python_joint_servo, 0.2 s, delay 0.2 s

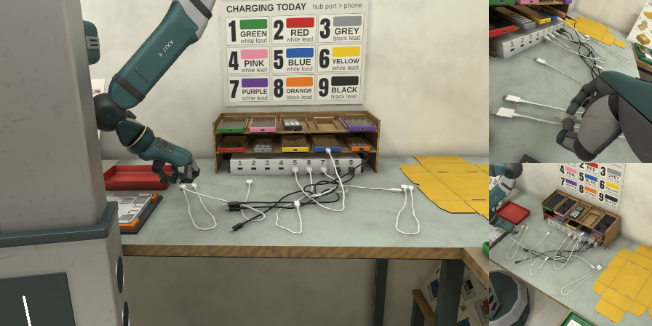R joints 75 84 141 -88 34, 155 -241 866, 36 -8 -93, -20 -98 0, 2, tips 18 34 106, 19 57 108, 7 45 63. Torso joints 847. Base. Camera -742 -263 1178, 95 -14 -29, -15 -99 -3
arm.servo_j([1.314, 1.468, 2.468, -1.532, 0.587])
arm.gripper.move(0.002)
arm.move_thumb(0.018, 0.034, 0.106)
arm.move_index(0.019, 0.057, 0.108)
arm.move_middle(0.007, 0.045, 0.063)
torso.move(0.847)
base.move(0.000, 0.000, 0.000)

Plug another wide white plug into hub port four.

arm.servo_j([1.362, 1.481, 2.488, -1.535, 0.501])
arm.gripper.move(0.000)
arm.move_thumb(0.019, 0.043, 0.102)
arm.move_index(0.021, 0.048, 0.103)
